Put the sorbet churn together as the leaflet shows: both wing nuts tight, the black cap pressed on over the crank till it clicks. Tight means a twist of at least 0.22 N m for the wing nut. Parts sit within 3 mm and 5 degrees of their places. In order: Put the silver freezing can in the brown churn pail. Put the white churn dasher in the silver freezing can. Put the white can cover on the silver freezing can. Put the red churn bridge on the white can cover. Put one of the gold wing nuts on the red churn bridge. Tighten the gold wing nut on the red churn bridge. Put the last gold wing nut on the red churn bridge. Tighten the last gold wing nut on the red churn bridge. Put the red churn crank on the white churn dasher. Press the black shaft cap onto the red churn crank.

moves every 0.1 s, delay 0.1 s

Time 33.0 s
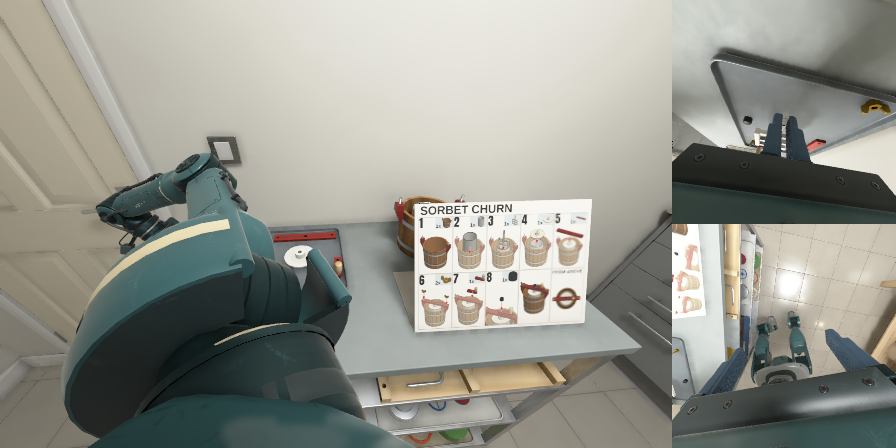C534 R581541239502600500545499411110e605521176 L403618368556582504491501600008e440548347 E562535

L505489501500504501500
L511478501500508504500
L522470503500512507500
L533465504501516509500
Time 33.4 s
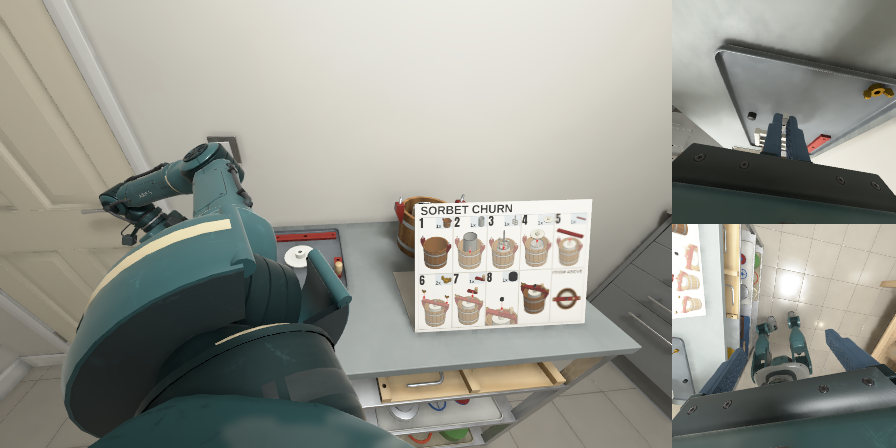C534 R581541239502600500545499411110e605521176 L408610369551586499502500600008e449540351 E562535

L542464505501520510500
L546465506501522511500
L547466509503523511500e566464497
L547466510504523511500e567468490
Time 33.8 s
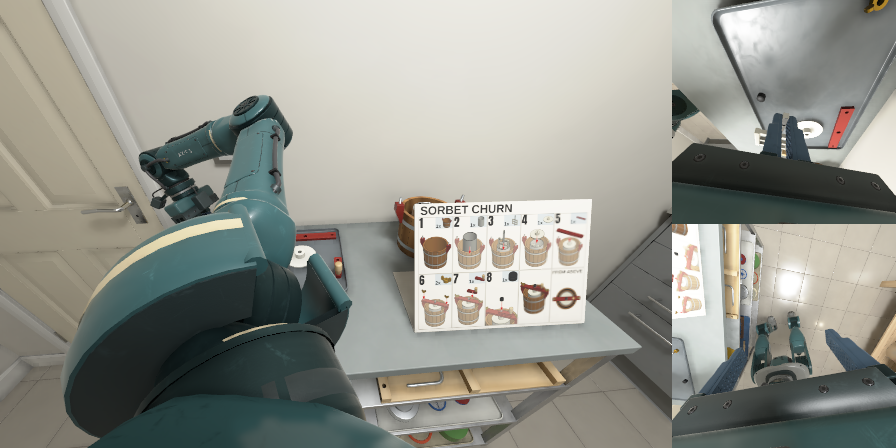C534 R581541239502600500545499411110e605521176 L428595372532594489534500594008e477522353 E562535

L547466509505523511500e566474484
L548467509507524511500e566479478
L549468510508525510500e563482471
L549468511509525510500e557485467
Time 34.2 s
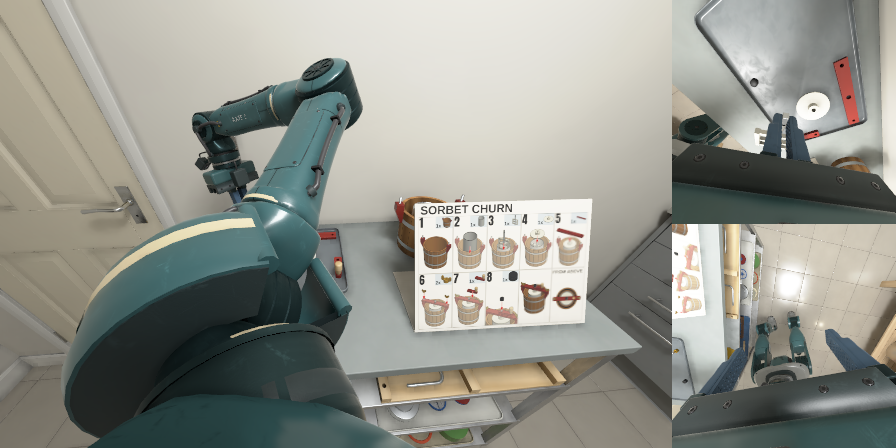C534 R581541239502600500545499411110e605521176 L446583375513599490562500578008e499514347 E562535

L549468512510525509500e553487462
L549469512511525508500e546489460
L551470512512526507500e540490458
L553471513513526505500e534492458
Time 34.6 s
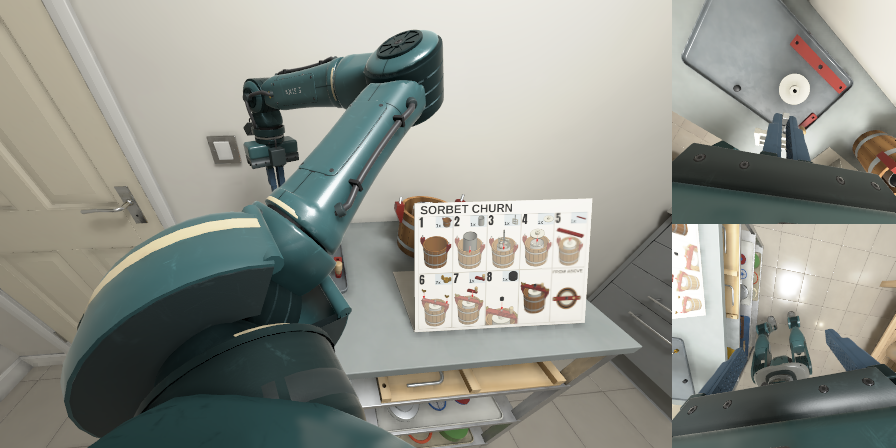C534 R581541239502600500545499411110e605521176 L471567381496600508590500544008e527507325 E562535

L555473514514526504500e528493458
L555473515514526503500e521493460
L556472515514526501500e515493464
L557473516515526500500e511493468
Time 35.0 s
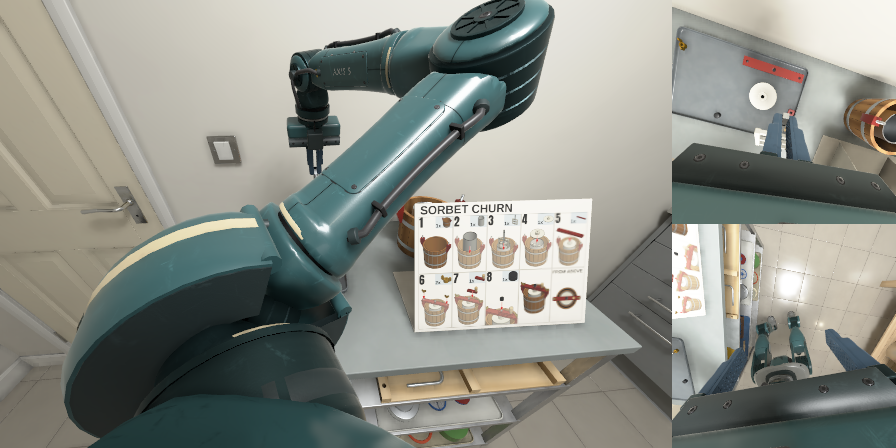C534 R581541239502600500545499411110e605521176 L495555387499595531600499506008e537504308 E562535

L559475515515526499500e508494472
L560476513514525497500e504494476
L560477512513525496500e501493481
L560477511513525495500e499492486
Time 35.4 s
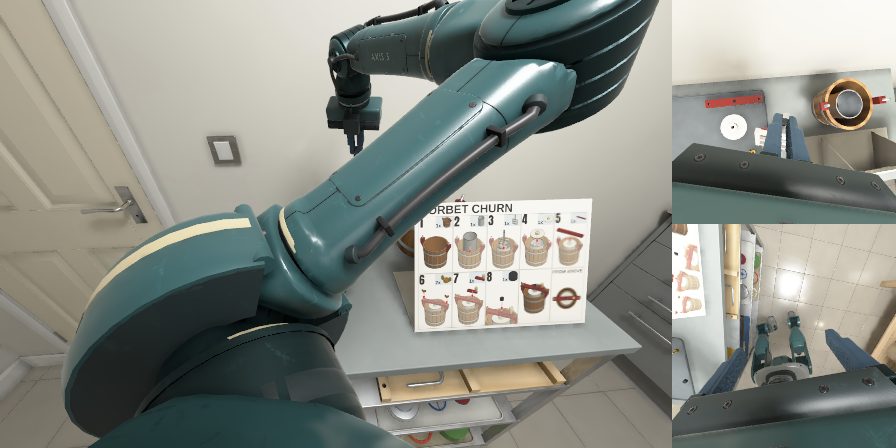C534 R581541239502600500545499411110e605521176 L522545393518586548594499467008e539502297 E562535

L561479510513524494500e498493491
L562483509512523493500e497495497
L564487510510523492500e496498504
L564492510509523491500e497500511
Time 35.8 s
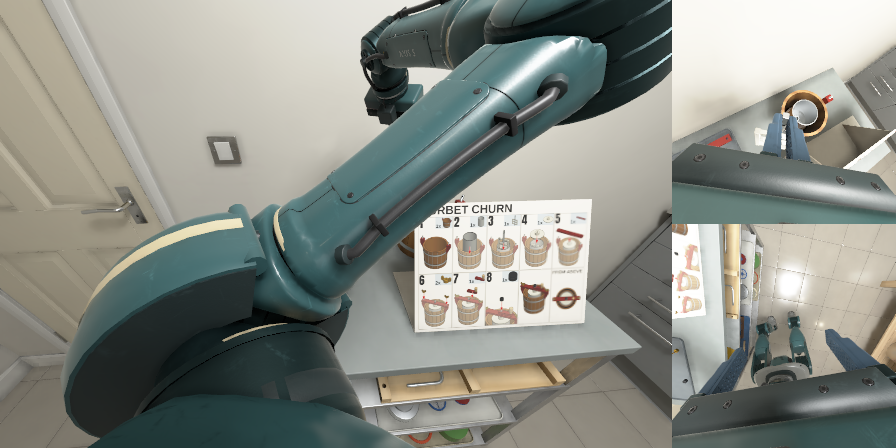C534 R581541239502600500545499411110e605521176 L550538397545573552576499435008e538500295 E562535

L560501509508521491500e498503515
L552511508507519491500e500507518
L539522506506517492500e500510520
L525529505504514493500e500511520
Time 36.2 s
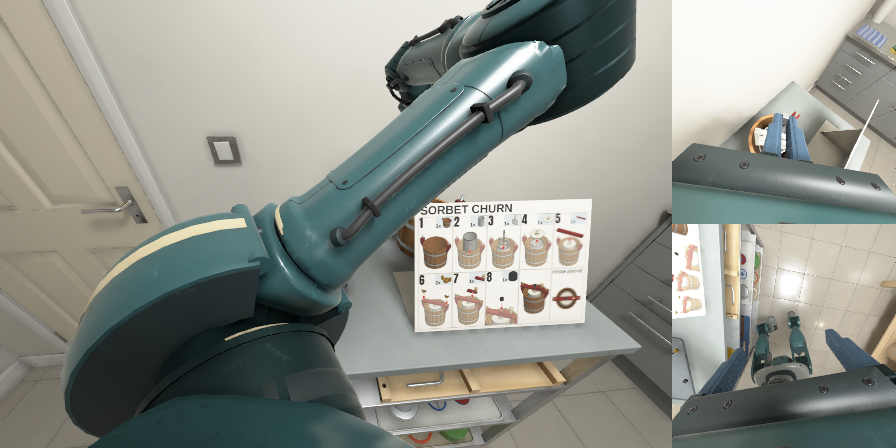C534 R581541239502600500545499411110e605521176 L573542400568560542553500415008e538503302 E562535

L510530503502509495500e500510516
L502525501501504497500e501507510
L499514499
hold
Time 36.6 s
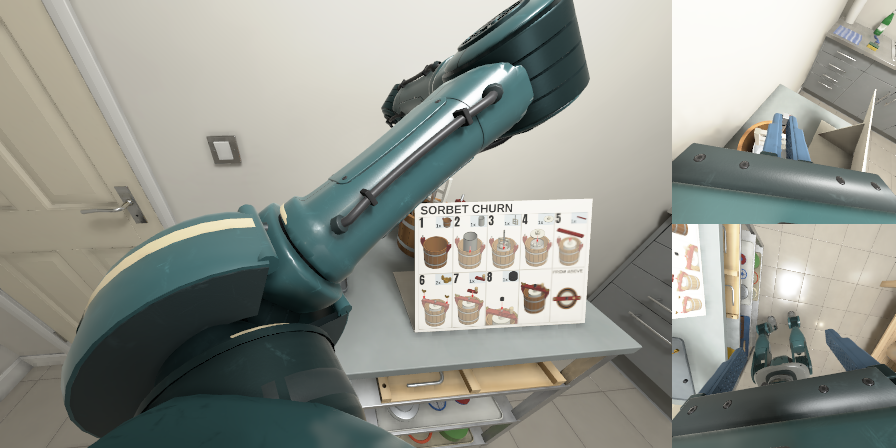C534 R581541239502600500545499411110e605521176 L576552400574556538546499411008e539506307 E562535

hold
hold
L498509500500501500500
L497521500
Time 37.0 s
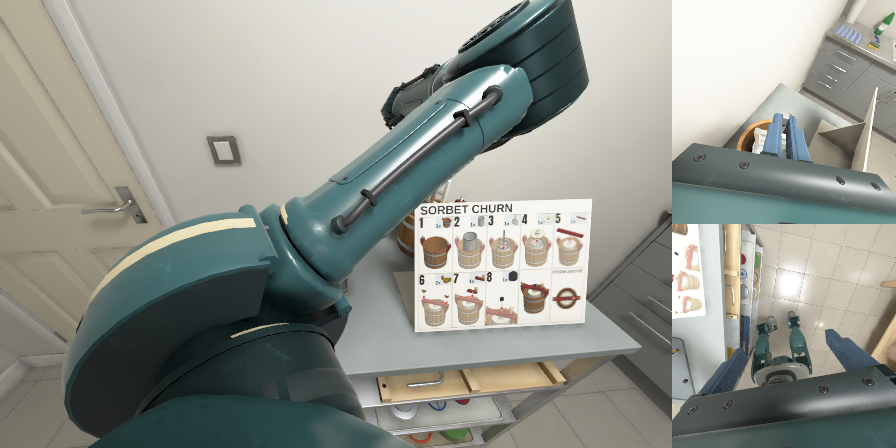C534 R581541239502600500545499411110e605521176 L575554400574556537545499411008e539507307 E562535

L498533500
L499539500e505514508
L500539500499500501500e504515509
L500536500e504515508
